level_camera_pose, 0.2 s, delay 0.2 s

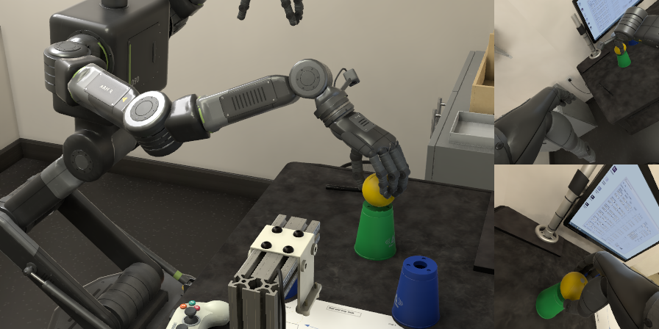R 218 635 1172, 14 98 -11, 78 -18 -60, 55, tips 15 11 124, 21 80 126, 4 81 125, -12 74 122, -27 76 109. L 32 438 1558, 0 100 0, -93 0 38, 96, tips 15 12 123, 21 -106 124, 4 -106 125, -13 -107 122, -28 -104 102. Camera 767, -1 45 89, 100 2 0
R555659543514598489578482440055t500500500i500500500m500500500r500500500l500500500 L508609640500600500407500538096t500500500i500500500m500500500r500500500l500500500

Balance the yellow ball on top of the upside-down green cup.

R555659543514598489579482441041t500501500
